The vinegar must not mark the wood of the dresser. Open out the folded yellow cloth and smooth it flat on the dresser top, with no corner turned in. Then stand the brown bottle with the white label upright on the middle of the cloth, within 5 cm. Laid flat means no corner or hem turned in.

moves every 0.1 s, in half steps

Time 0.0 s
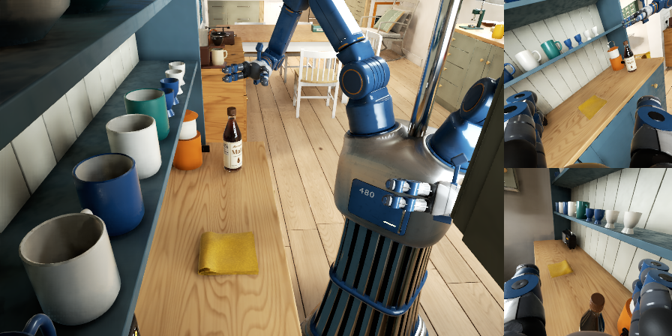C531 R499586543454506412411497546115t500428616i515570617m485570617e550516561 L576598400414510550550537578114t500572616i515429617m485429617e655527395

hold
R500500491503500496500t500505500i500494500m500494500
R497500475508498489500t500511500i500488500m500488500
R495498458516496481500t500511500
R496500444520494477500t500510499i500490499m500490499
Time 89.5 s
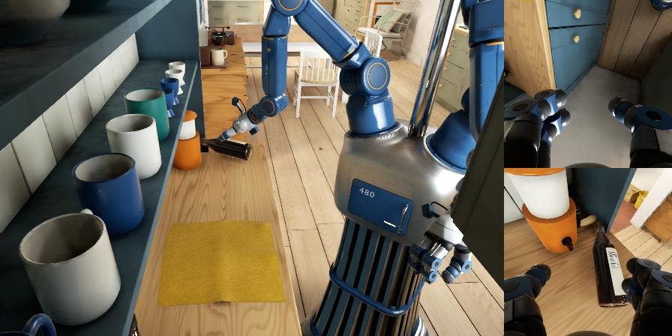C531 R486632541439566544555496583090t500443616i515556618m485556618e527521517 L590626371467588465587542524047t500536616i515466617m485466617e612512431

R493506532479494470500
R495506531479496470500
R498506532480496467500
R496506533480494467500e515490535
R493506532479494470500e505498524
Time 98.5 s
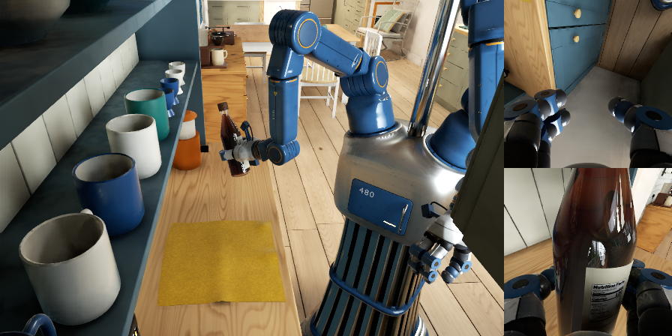C531 R487633503431531566570501572051t500463615i514538617m484536617e528537478 L590626371467588465587542524047t500536616i515466617m485466617e611512431

R500498445519490522500
R503498445519490522500m502487496
R503498445519490522500
R499498447519490522500
R497496444518488520500
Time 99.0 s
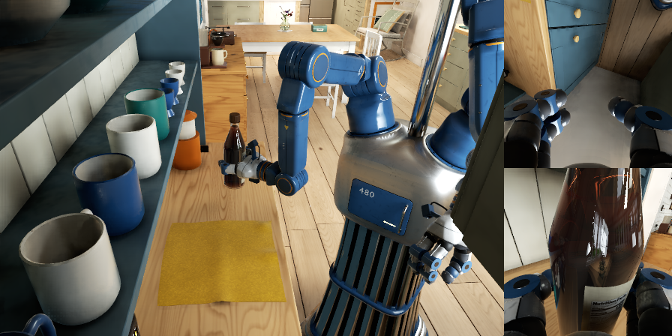C531 R487633487422503562562501578048t500465615i515535616m484536617e533553462 L590626371467588465587542524047t500536616i515466617m485466617e611512431

R496494436515486517500
R498494426511482513500i502487497m503485496
R496496418504478505500t500512497i501490498m503485496
R494496414500476500500i501491498
R494496414500476500500t500510497i502491497m502490497
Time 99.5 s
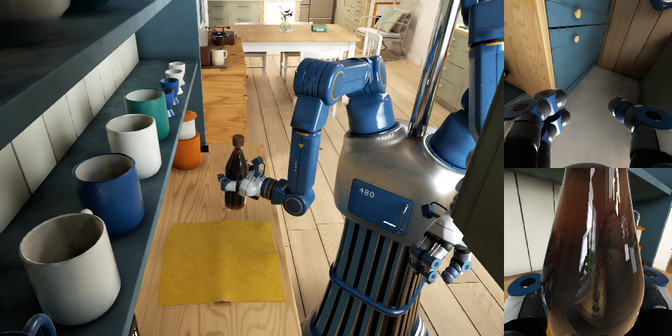C531 R486633465412492546546500589032t500472614i515526615m485527615e541560453 L590626371467588465587542524047t500536616i515466617m485466617e611512431

R495498411499476498500t500511497i502491497m501489497e520504486
R494498410499476498500t500511496e518506487
R493498410499476498500i501491497e520504486
R493496410499476498500e520506486
R494494410499476498500e521502488
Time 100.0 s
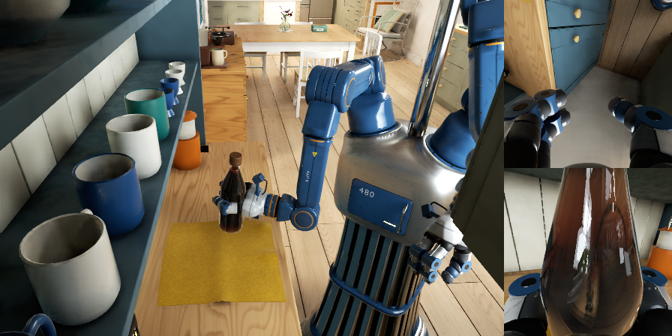C531 R485634440404493526526500597031t500472614i515525615m485527616e547563448 L590626371467588465587542524047t500536616i515466617m485466617e611512431

R495492411499474498500e517504490
R495496416499476498500
R497504424499480498500
R497512448499484498500
R500518478
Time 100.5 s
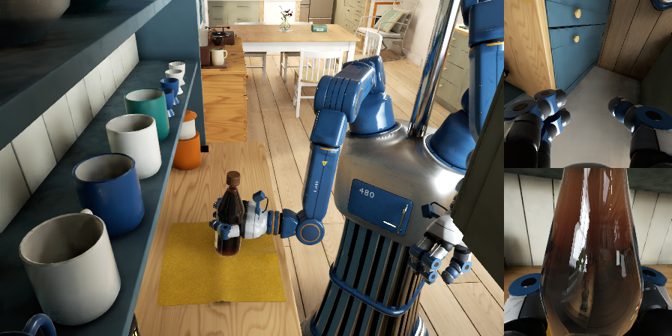C531 R484636421401493508508500600031t500472614i515525615m485526616e552567445 L590626370467588465587542524047t500536616i515466617m485466617e612512431

R501516497
hold
hold
hold
hold
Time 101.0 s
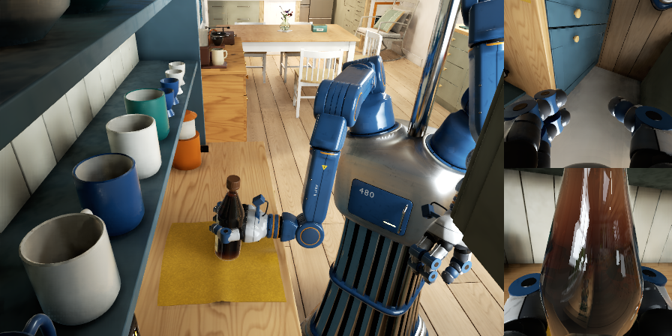C531 R484638421401493508508500600031t500472614i515525615m485526616e552570445 L590626370467588465587542524047t500536616i515466617m485466617e612512431

hold
hold
R501494502
R501494502498500496500
hold
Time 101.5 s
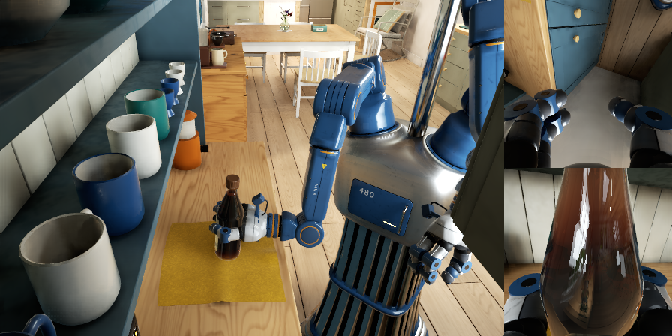C531 R484638421400494508508501600031t500472614i515525615m485526616e552569445 L590626370467588465587542524047t500536616i515466617m485466617e612512431

hold
R492500502502500495500
R482506500500500491500
R478508500499500489500
R479508499499500489500
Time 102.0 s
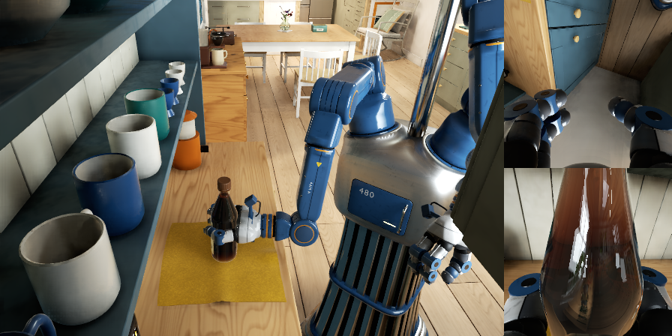C531 R480640421400499508508500600031t500472614i515525615m485526616e550569446 L590626371467588465587542524047t500536616i515466617m485466617e612512431

hold
hold
Ri501493498m501490496
hold
R500496500
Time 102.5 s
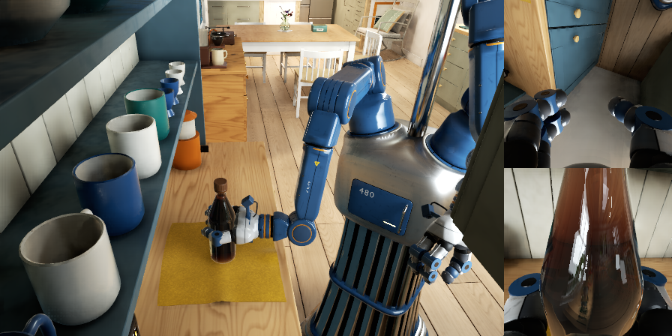C531 R479640420400501508508500600031t500472614i515525615m485526616e549569447 L590626371467588465587542524047t500536616i515466617m485466617e612512431

R500500500
R501502502
R501504502
R500504500
R500504500
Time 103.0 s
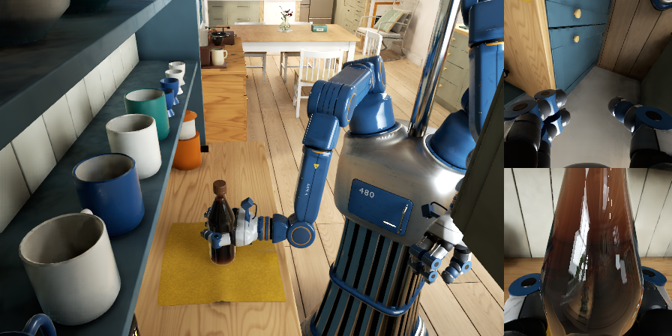C531 R479642420400501508508500600031t500472614i516525615m485526616e549571446 L590626371467588465587542524047t500536616i515466617m485466617e612512431

R500506500
R500496500
hold
hold
hold
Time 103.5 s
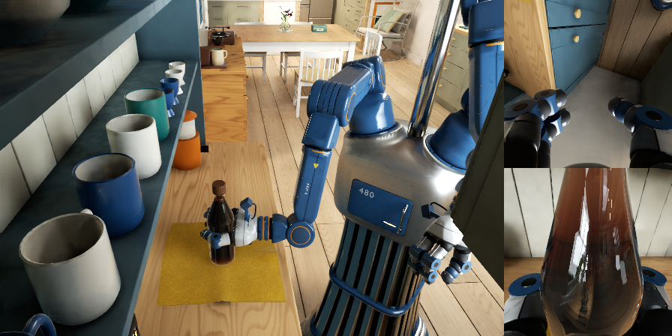C531 R478642420400501508508500600031t500472614i516525615m485526616e549570446 L590626370467588465587542524047t500536616i515466617m485466617e612512431

hold
hold
R501498502500500500500t500508497i500495498m501493497
Rt500502499i500498499m500498499
Rt500499500i500501500m500501500
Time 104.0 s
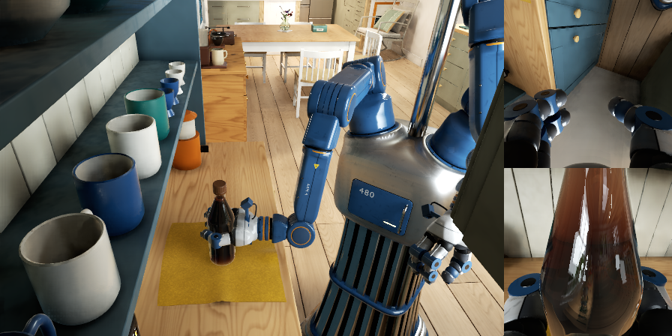C531 R478642420400501508508501600032t500471614i515526616m485527616e549571446 L590626371467588465587542524047t500536616i515466617m485466617e612512431

Rt500499500i500501500m500501500
Rt500499500i500502500m500502500
Rt500498500i500502500m500502500
Rt500494500i500508500m500507500
Rt500485501i500516501m500515501
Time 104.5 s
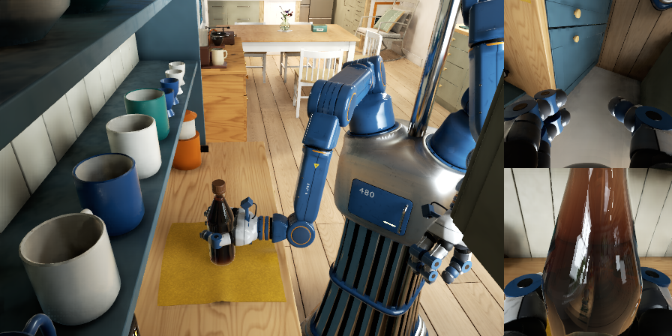C531 R478642420400501508508501600042t500467615i515531616m485531616e549571446 L590626371467588465587542524047t500536616i515466617m485466617e612512431

Rt500479500i500524500m500522500
Rt500479501i500530499m500522501
Rt500481500i500522500m500519500
Rt500483500i500516500m500519500
Rt500485500i500512500m500516500
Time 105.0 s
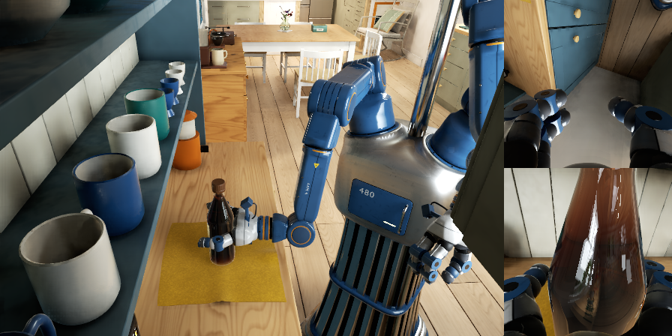C531 R478642420400501508508500600097t500440616i515561617m485559618e549570446 L590626371467588465587542524047t500536616i515466617m485466617e612512431

hold
Rt500493500
Rt500497500
hold
hold
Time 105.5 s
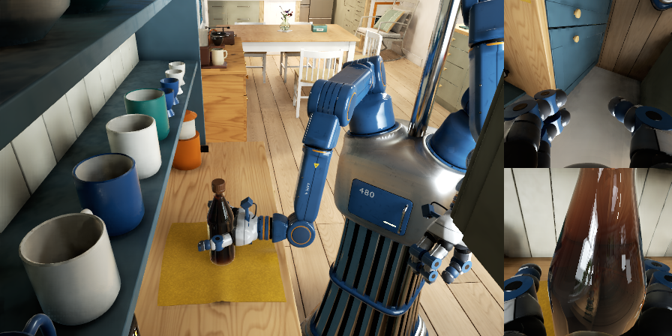C531 R478642420400501508508500600114t500431616i515567617m485568617e549570446 L590626371467588465587542524047t500536616i515466617m485466617e612512431

R521498497
R542498495
R562496495
R573496494
R579496493
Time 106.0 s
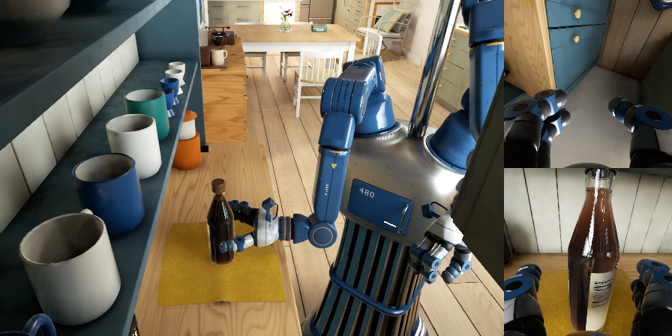C531 R493641419400501508508500600114t500431616i515567617m485568617e555568444 L590626371467588465587542524047t500536616i515466617m485466617e612512431

R582496496
R577486499501500493500e524470495
R568474503499498485500
R560462509499496474500
R555454513498494468500
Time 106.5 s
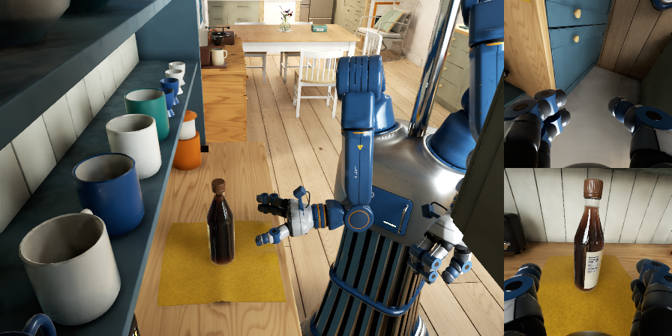C531 R513634420401516505505500600114t500431616i515567617m485568617e561555444 L590626371467588465587542524047t500536616i515466617m485466617e612512431

R555450513499494465500
R553452514499496465500
R542458513500496471500
R529468510499498479500
R516484506498500487500
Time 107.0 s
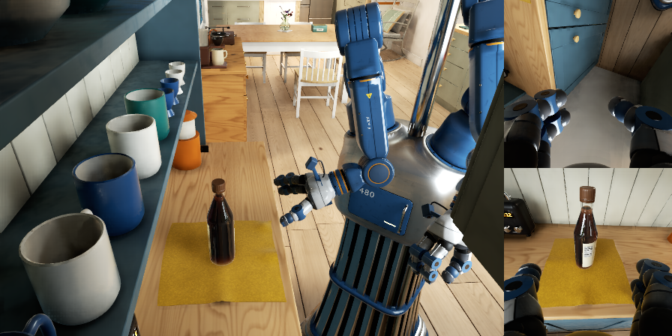C531 R524623423409541500501500600114t500431616i515567617m485568617e560532455 L590626371467588465587542524047t500536616i515466617m485466617e612512431

R505494502500500496500
hold
hold
hold
hold
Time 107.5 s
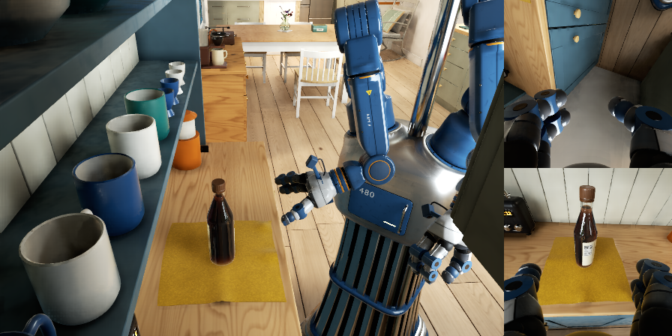C531 R524623423409542501501500600114t500431616i515567617m485568617e560531456 L590626371467588465587542524047t500536616i515466617m485466617e612512431

R500500500
R499502498
hold
hold
hold
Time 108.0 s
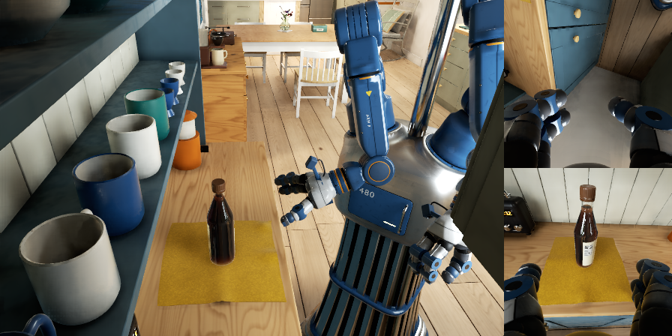C531 R524623423409541501501500600114t500431616i515567617m485568617e560531456 L590626371467588465587542524047t500536616i515466617m485466617e612512431

hold
hold
hold
hold
hold
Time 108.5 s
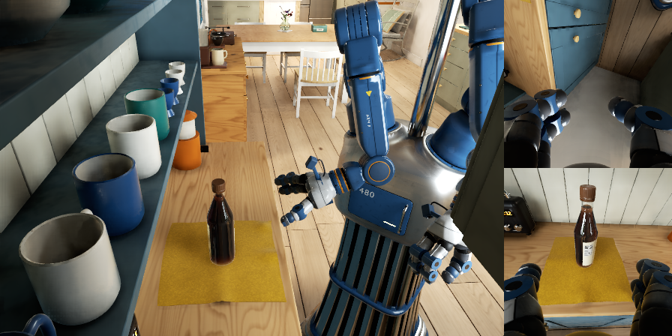C531 R524623423409541501501500600114t500431616i515567617m485568617e560531456 L590626371467588465587542524047t500536616i515466617m485466617e612512431

hold
hold
hold
hold
hold
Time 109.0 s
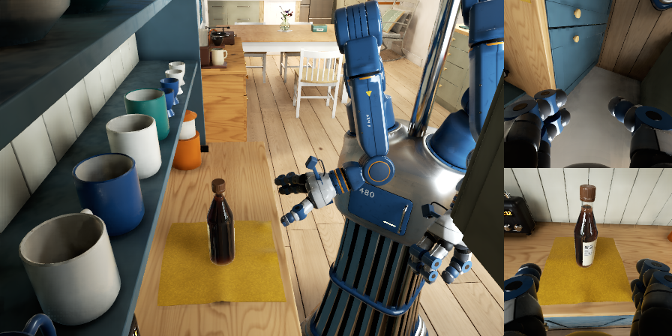C531 R524623423409541501501500600114t500431616i515567617m485568617e560531456 L590626371467588465587542524047t500536616i515466617m485466617e612512431

hold
hold
hold
hold
hold
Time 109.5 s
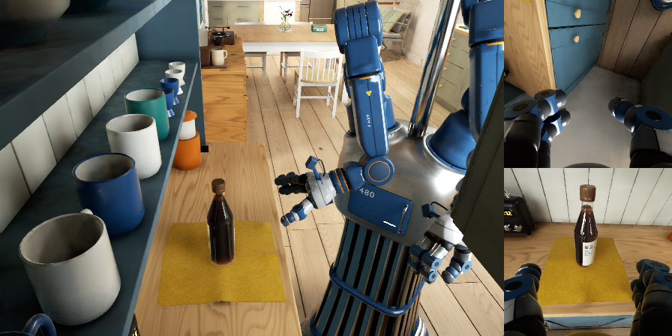C531 R524623423409541501501500600114t500431616i515567617m485568617e560531456 L590626371467588465587542524047t500536616i515466617m485466617e612512431

done
